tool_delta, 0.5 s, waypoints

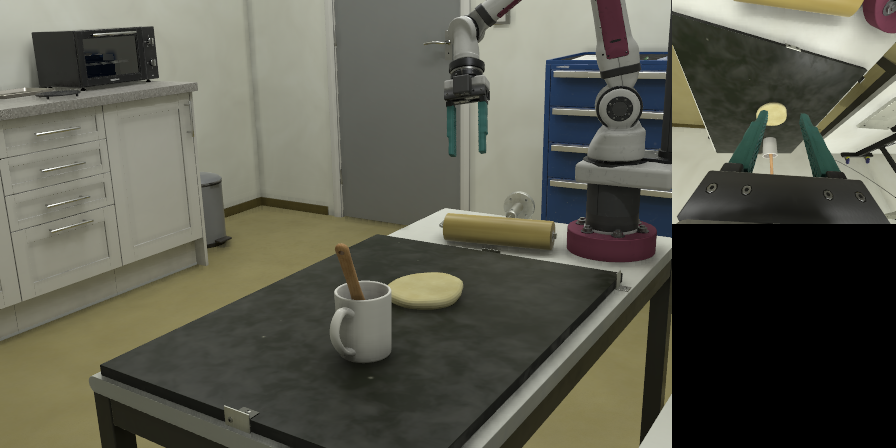R 239 270 1439, -7 88 -47, 90 -14 -40, 47. Camera 479, -1 27 96, 100 4 0

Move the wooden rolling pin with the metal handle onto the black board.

R631504457496521504500
